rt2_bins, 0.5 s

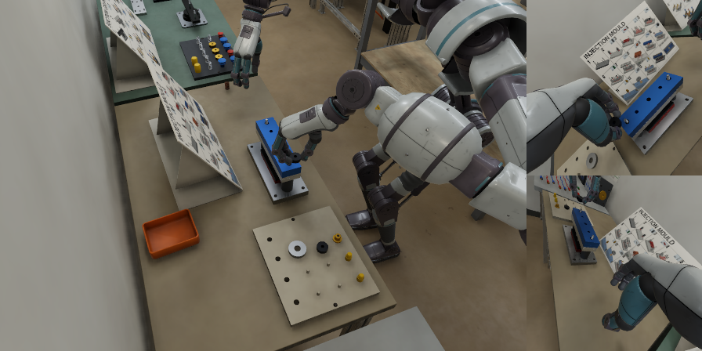R 612 -123 141, 1 0 -100, 58 81 1, 67, tips 21 14 153, 33 102 155, 9 102 154. L 552 293 177, 1 -2 -100, -99 14 -1, 19, tips 21 -38 153, 34 -77 155, 9 -79 154. Base. Camera 755 941 885, -12 -64 -76, -98 18 0

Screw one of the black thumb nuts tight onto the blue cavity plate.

0 128 128 128 128 128 128 111 128 128 128 128 128 128 128 128 128 134 117 118 129 129 136 246 128 130 128 128 128 128 128 128 128 128 128 128
